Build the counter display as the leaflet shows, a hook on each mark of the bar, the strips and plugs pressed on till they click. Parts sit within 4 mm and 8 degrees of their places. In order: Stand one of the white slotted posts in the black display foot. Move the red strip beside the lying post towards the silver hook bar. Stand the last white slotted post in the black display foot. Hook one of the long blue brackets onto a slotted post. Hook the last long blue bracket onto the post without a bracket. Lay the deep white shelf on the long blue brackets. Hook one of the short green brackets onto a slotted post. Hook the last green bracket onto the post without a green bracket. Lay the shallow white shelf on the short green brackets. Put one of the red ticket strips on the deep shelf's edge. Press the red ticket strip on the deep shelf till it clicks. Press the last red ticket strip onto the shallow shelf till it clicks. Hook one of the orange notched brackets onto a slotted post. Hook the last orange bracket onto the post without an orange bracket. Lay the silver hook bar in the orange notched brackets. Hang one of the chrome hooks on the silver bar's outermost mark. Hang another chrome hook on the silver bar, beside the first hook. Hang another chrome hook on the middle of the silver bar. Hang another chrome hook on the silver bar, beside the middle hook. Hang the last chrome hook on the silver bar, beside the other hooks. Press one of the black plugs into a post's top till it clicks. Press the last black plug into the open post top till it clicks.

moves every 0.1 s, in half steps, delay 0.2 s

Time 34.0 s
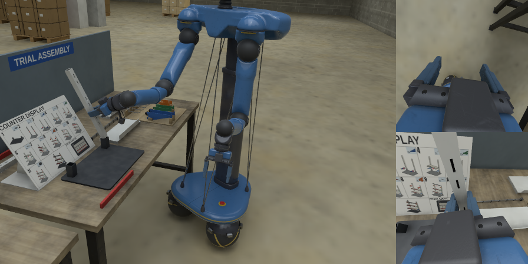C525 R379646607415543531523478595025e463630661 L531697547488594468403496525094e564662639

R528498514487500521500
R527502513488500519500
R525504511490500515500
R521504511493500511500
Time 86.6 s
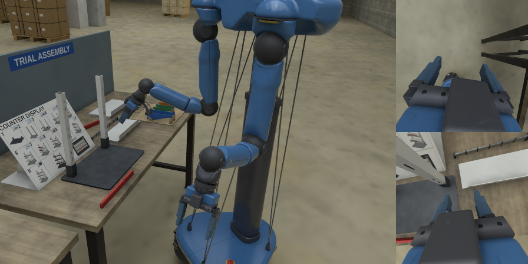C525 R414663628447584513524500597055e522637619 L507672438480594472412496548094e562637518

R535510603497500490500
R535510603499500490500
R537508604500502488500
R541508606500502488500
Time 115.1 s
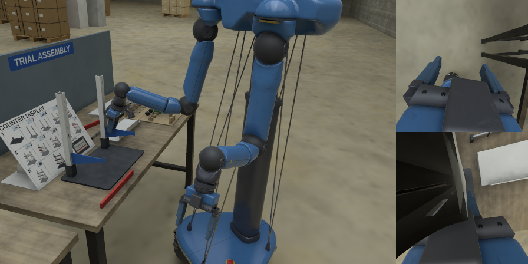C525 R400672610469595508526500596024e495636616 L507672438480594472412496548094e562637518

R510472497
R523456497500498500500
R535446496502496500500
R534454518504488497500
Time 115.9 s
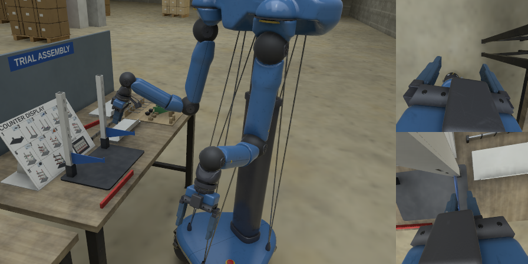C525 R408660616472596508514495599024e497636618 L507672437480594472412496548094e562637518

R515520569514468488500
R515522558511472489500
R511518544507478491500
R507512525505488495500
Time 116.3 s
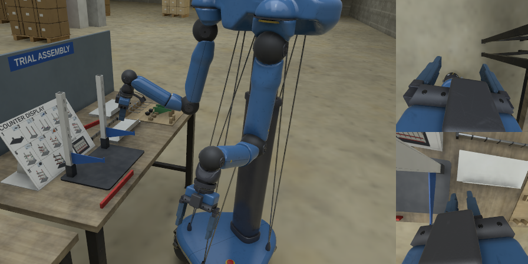C525 R410663630478597511491487599024e498636620 L507672438480594472412496548094e562637518

hold
R500500502502500500500
R500498500
hold
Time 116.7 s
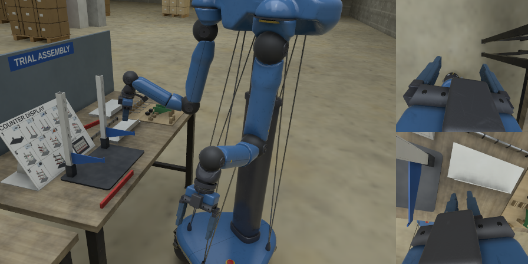C525 R412666636481597512480484597024e498636620 L507672438480594472412496548094e562637518

B501496500
R500500500 B503486500
B505473500
B506461499
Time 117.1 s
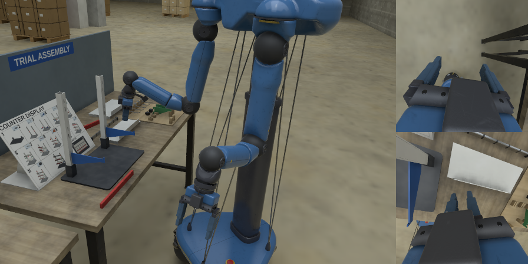C525 R412665636480597513480484597024e498636621 L506672438480594472412496548094e561637519

B508452499
B510446499
B510443500
B510443500
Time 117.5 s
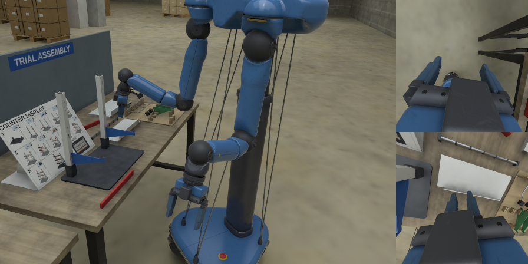C525 R399666651480597513481484597024e484636638 L494672453480594472412496548094e547637536

B510446500
B508453499
B506463499
B504475500
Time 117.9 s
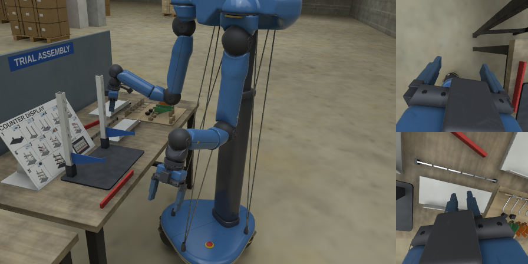C525 R385666669481597512481484597024e471636652 L479672470480594472412496548094e534637550

B502488500
hold
hold
hold
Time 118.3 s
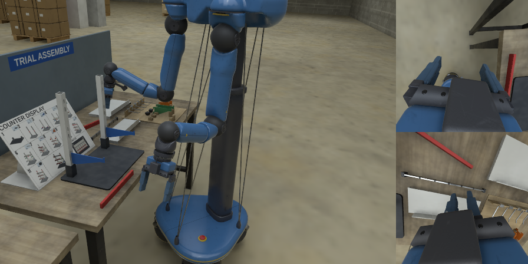C525 R377666679481597512481484597024e464636662 L471672480480594471412496548094e527637559

hold
hold
R502504531500490498503
R507504555501480496500
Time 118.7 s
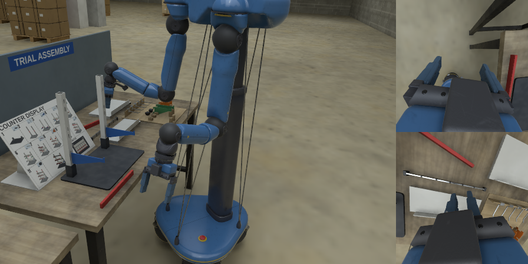C525 R378665677480597513481483597024e464636661 L472672478480594472412496548094e527637559

R511502574499472494500
R511500586499466492500
R512504592501464492495
R512506592501466492500
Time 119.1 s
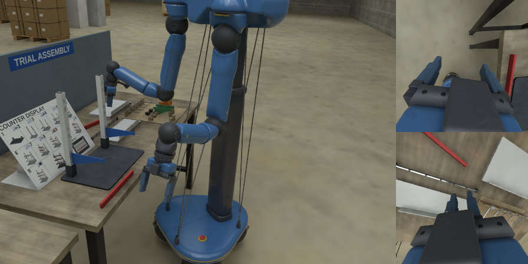C525 R379666688482598510468485593027e463636664 L471672479480594472412496548094e527637559

R513506590501466492500
R511506590501464492505
R511506590501464492500
R511504590501466492500
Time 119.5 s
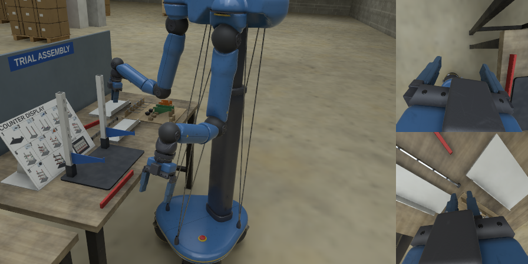C525 R381668708486599505443488581022e458635670 L471672479480594472412496548094e527637559

R510506592501466492500
R512506594501466492500
R514506593501464492500
R514504593503464492500
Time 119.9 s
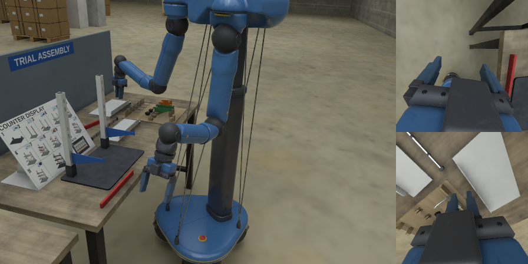C525 R384670731492600501421493560022e449630683 L471672479480594472412496548094e527637559

R512504592503466492500
R511504588501468492500
R509502572501472494500
R508502551501480496500
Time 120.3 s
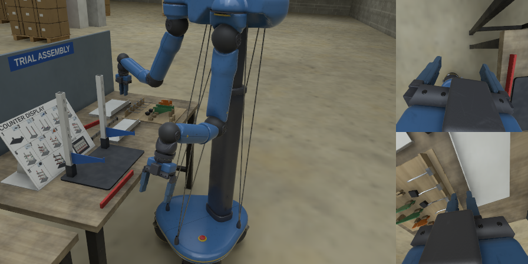C525 R386671749497600500408497540022e445625693 L471672479480594472412496548094e527637559

R505500527502490498500
hold
hold
R498500500500500500500
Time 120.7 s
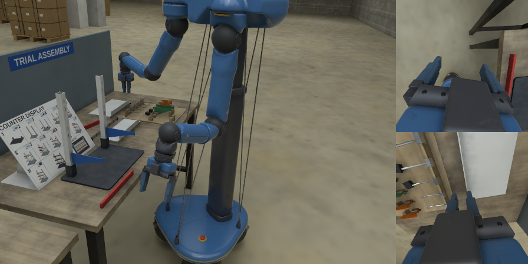C525 R388671761500600500403500525022e441619701 L471672479480594472412496548094e527637559

hold
hold
hold
hold
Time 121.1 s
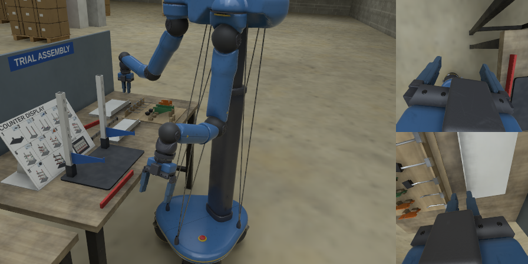C525 R388671760500600500403500525022e441619701 L471672479480594472412496548094e527637559

R500498498
R501498496
hold
hold
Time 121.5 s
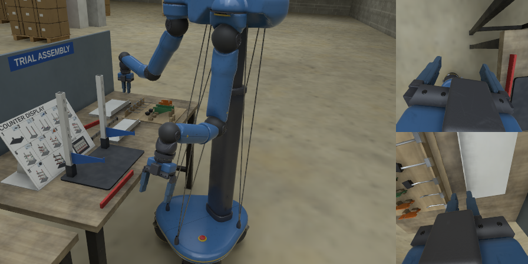C525 R388671760500600500403500525022e441619701 L471672479480594472412496548094e527637559

hold
R492514485
R482528467
R477534457
R478536455500500498500
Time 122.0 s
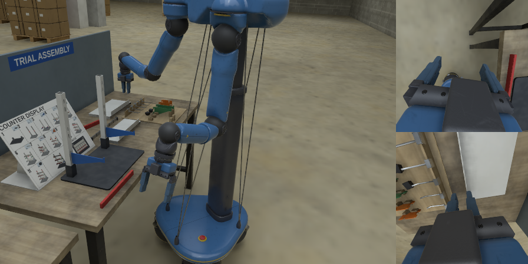C525 R387672759500600500403500525022e441620700 L471672479480594472412496548094e527637559

R480538455
R481538457
R484536468
R490534481
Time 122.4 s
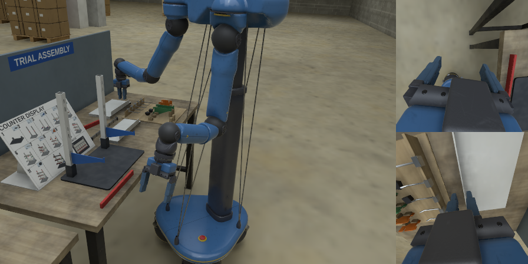C525 R382682748501600500403501525022e440622693 L471672479480594472412496548094e527637559

R497534492
R500532498
R500530502
R500526502
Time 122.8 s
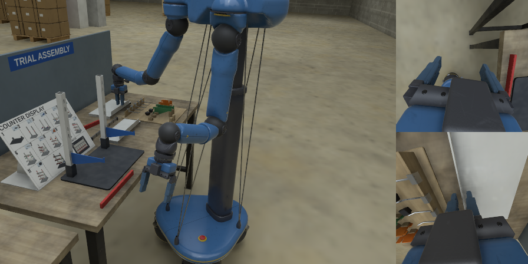C525 R380689744501600500403501525022e440623692 L471672479480594472412496548094e527637559

R500514500
hold
hold
R500500500500500500478
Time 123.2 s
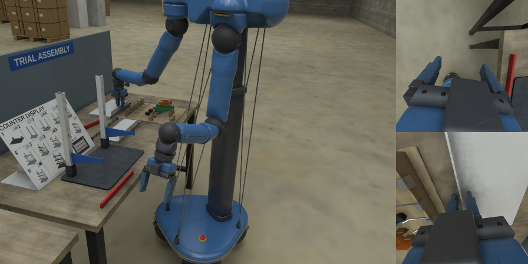C525 R380694744501600500403501525022e440622693 L471672479480594472412496548094e527637559

hold
hold
hold
hold
hold
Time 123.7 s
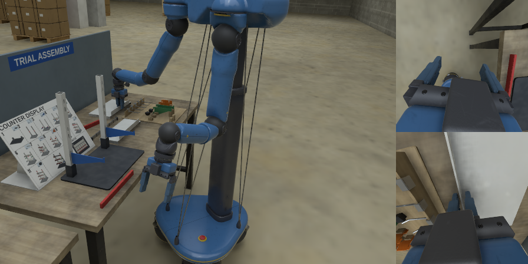C525 R380694744501600500403501525010e439622693 L471672479480594472412496548094e527637559

hold
hold
R500474500 L528498487500492500500
R500450498 L556498475500484500500
R497424490 L577500465500478500500
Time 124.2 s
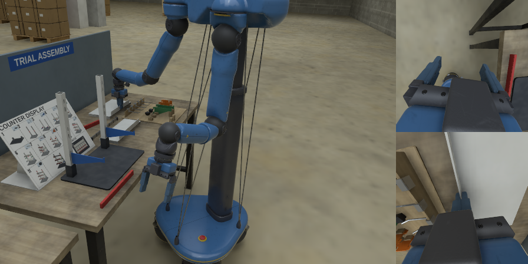C525 R380694744501600500403501525003e440622693 L471672479480594472412496548094e527637559

R504416472502500502500 L590500459500472500500
R512442439504498502500 L596498456500472498500
R520478408506498503500 L594498458500474498500
R524494394506498503500 L575500465498478498500
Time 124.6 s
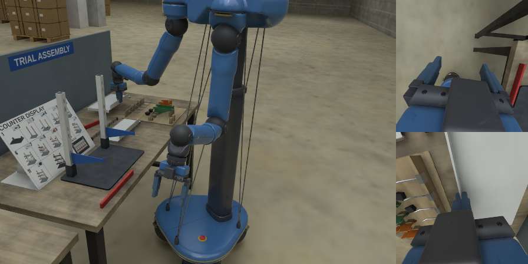C525 R380681742502600500403501525003e441624690 L487672472485594469406496533094e529637560

R524494394506496503500 L553500477498482498500
R524496394506496503500 L530498488
R524498394506496503500
R526496394504496502500
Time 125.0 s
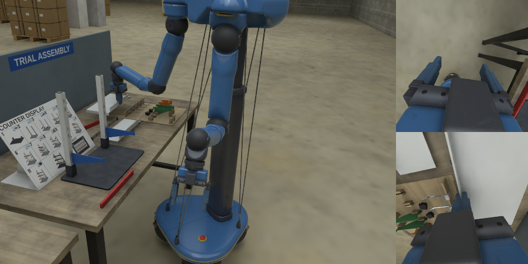C525 R385678720501600505403499524003e452632676 L503672465491594467402497517094e530637559

R526494394504496502500
R524496394506498503500
R521498398504498502500
R517498415504496502500
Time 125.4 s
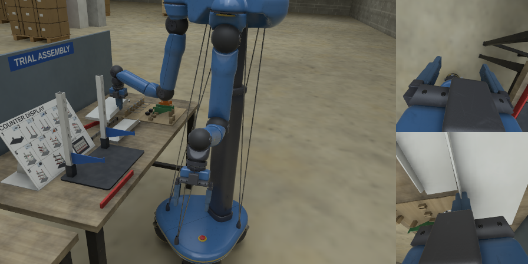C525 R391677694500599510402498521003e467637663 L504671464492594466401497516094e530637558

R514498437
R507498465
hold
hold
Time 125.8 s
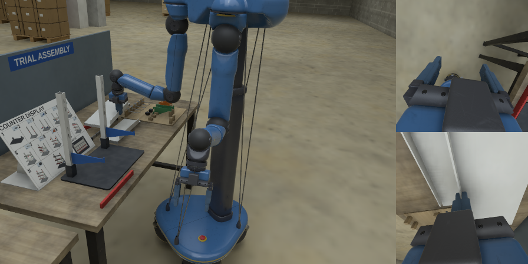C525 R395678679499599513402497519003e473637661 L504671464492594466401497516094e530637558

hold
R500496500501500504500
hold
L500502498
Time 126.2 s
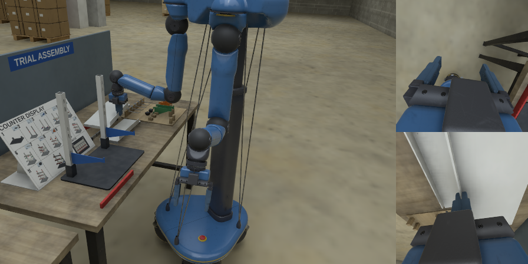C525 R395678677499599512402497519003e473637660 L504671464492594466401497516094e530637558

hold
hold
hold
R500492500 L502496500
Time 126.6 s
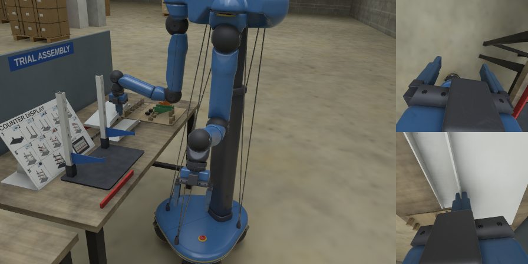C525 R395678677498599513402496519003e474637660 L504672464492594466401497516094e530637558

R500484500e500488500 L502486498e500488500
R500470500e502472500 L502474498e500472500
R500458500e502460500 L500462500e500460500
R500450500e500458500 L502454502e500458500
R502444500e498458500 L502448500e498458498
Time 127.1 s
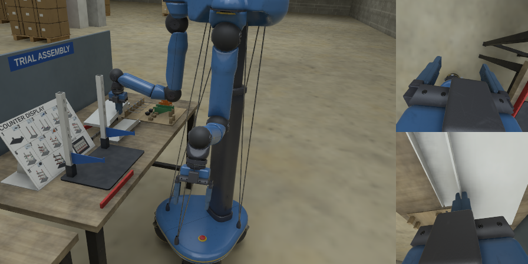C525 R395675677499599513402496519003e473635660 L504668464492594466401497516094e530634558

R500448500e500460500 L500452500e498460498
R500454500e500460500 L500458500e500460498
R500458500e500460500 L502462500e500460500
R500460500e502460500 L502464500e500460500
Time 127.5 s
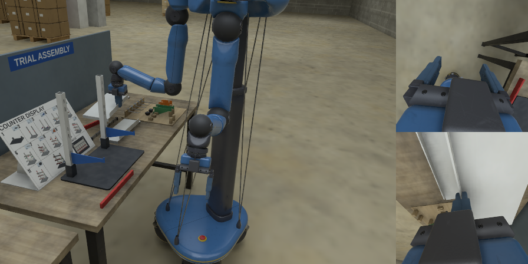C525 R395664677498599513402496519003e473625660 L504658464492594466401497516094e529625558

R500460500e502460500 L500464500e500460500
R502454500e502460500 L500458500e500460500
R502456500e502460500 L502458500e500460500
R500458500e502460500 L502462500e500460500
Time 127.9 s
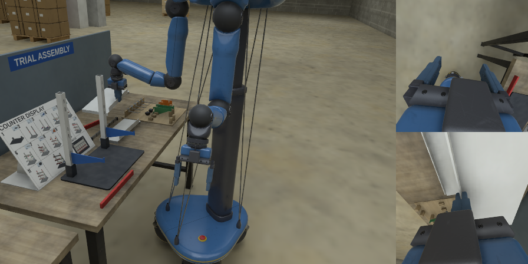C525 R395655677499599513402496519003e473617660 L504649464492594466401497516094e530616558

R500458498e500460500 L502462500e500460500
R500456498e500460500 L500460500e500460500
R500462500e502460500 L500466498e500460500
R500474500e504464499 L500478498e502464502
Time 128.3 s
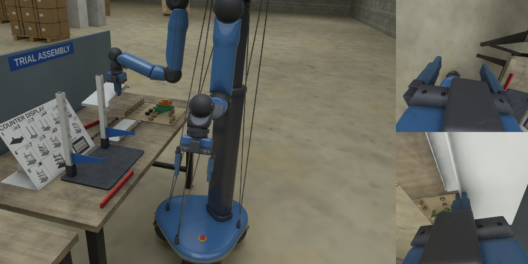C525 R395646677499599513402496519003e473608660 L504640464492594466401497516094e530607558

L502490500
R500494500
hold
R500494500
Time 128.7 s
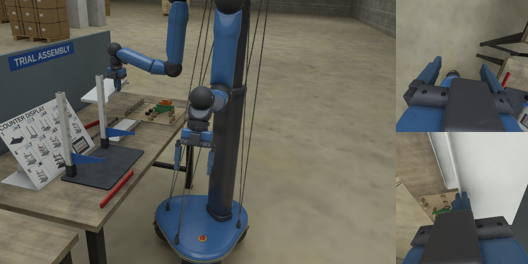C525 R395641677498599513402496519003e474601660 L504635464492594466401497516094e530600558

hold
B500502499
B503509490
B508522474
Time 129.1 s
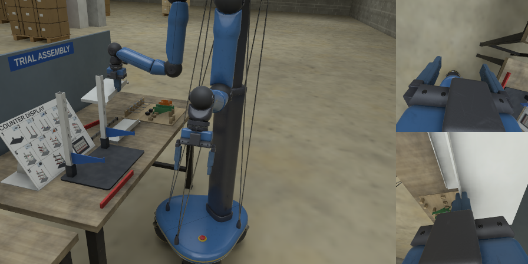C525 R395641677499599513402496519003e474601660 L504635464492594466401497516094e530601558

B514536457
B518546446
B520549442
B518546445
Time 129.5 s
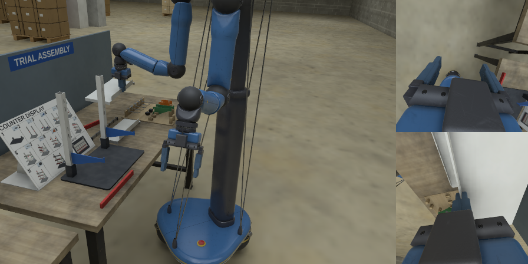C525 R405642678500599512405496531003e481601651 L488634453488594467404497528094e524601543

B515537454
B510524470
B504509487
hold
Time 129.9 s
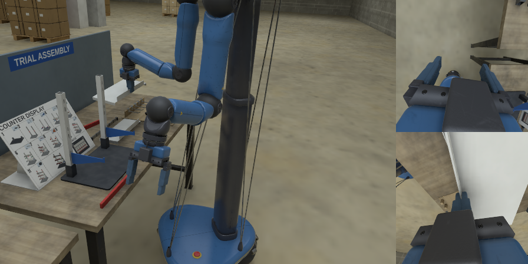C525 R415641673502599514410496543003e486601640 L468636439484594470408497540094e517601528

hold
hold
hold
hold
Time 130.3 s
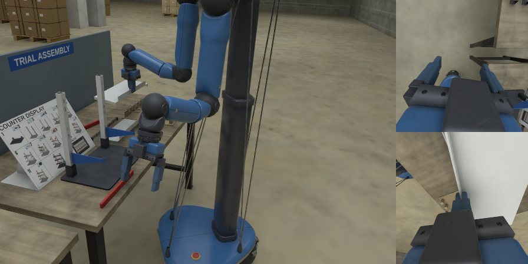C525 R415642677502599512410496544003e487601639 L466634442483594469409497541094e515601526

hold
hold
hold
hold
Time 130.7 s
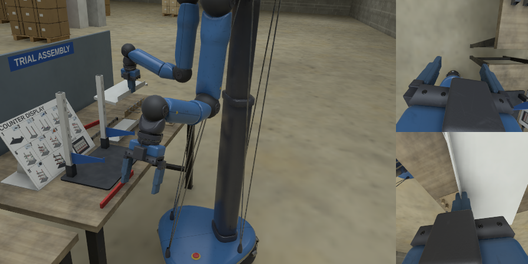C525 R415641674502599513410496544003e487601638 L466636440483594470409497541094e515601525

R520496472500500498500
R540494439501500496500
R555494420501498494500
R563496417499498494500
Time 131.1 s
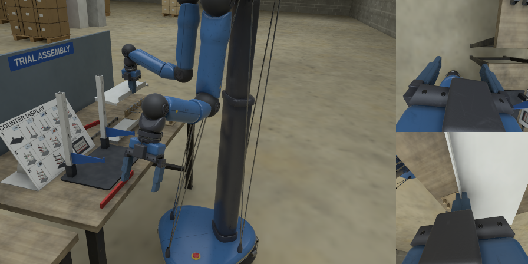C525 R419641669504599512410498544003e492601637 L466635441483594469409497541094e515601525

R571502418499498496500
R575506421500496498500
R577510421502496498500
R577512417502496500500
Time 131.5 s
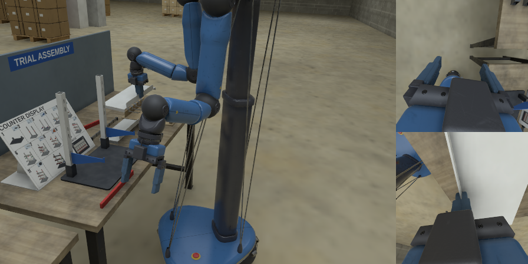C525 R432642653508599513409502542003e503600635 L466635440483594470409497541094e515601525

R575514417501496504500
R571514420501494506500
R560514425503494510500
R546512427502494512500
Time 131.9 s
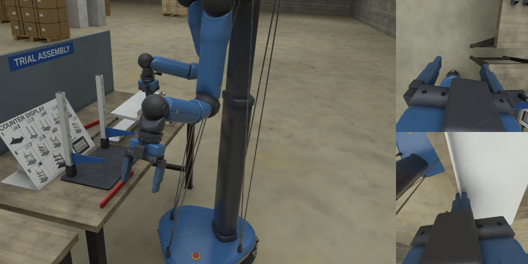C525 R448645636506599515408500539003e521596642 L466635441483594470409497541094e515601525

R528514425502492516500
R509518416501492522500
R487518410499490526500
R457514410498488530500
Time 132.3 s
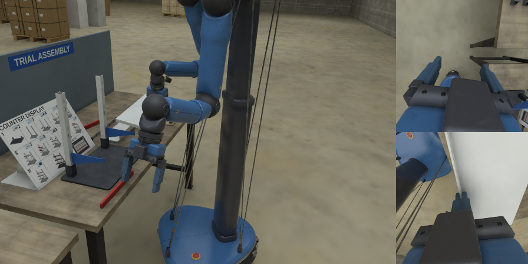C525 R457649619495598518407489534003e521593661 L467635441483594470409497541094e515601525

R431512413498488532500
R415508423496490530500
R411504436495492526500
R423500454497492522500
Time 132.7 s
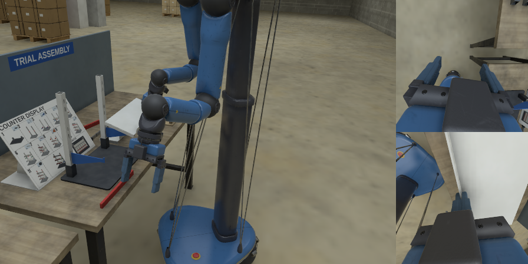C525 R446652600473595515408470527003e506597661 L466635441483594470409497541094e515601525

R443498471498494516500
R470496486
hold
hold
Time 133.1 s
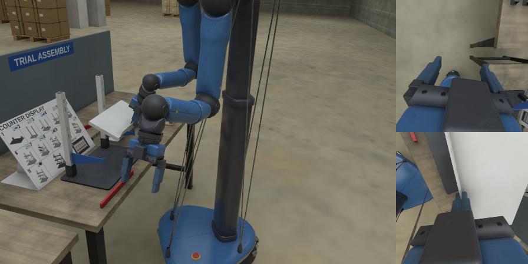C525 R431653591462592511411460523003e501600651 L466635441483594470409497541094e515601525

hold
R494498485497500496500
R488500468494500487500
R482504453490500481500
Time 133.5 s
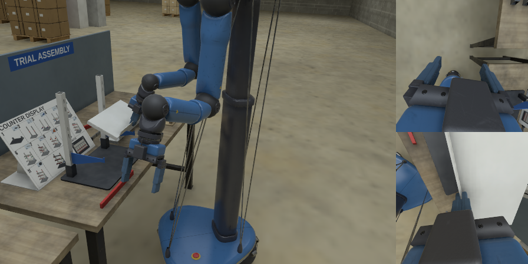C525 R431653591462592510411461523003e500600650 L466635441483594470409497541094e515601525

R479508447489500478500
R477508443489500476500
R477506445489500474500
R476506451489500478500
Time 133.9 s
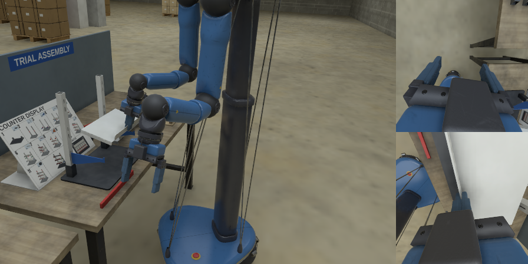C525 R427655580478598503406479526003e494601641 L466635441483594470409497541094e515601525

R477506461492500483500
R477508477495500491500
R479508493
R488510500
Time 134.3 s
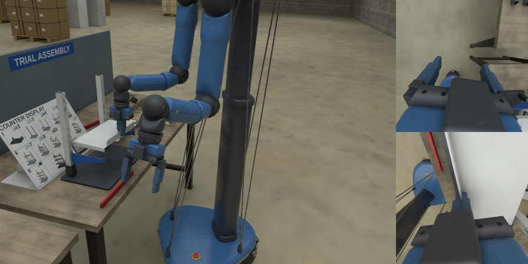C525 R422658570496600496404497527003e483601629 L466635441483594470409497541094e515601525

R496510501
R496510501
R494510497
R493506493
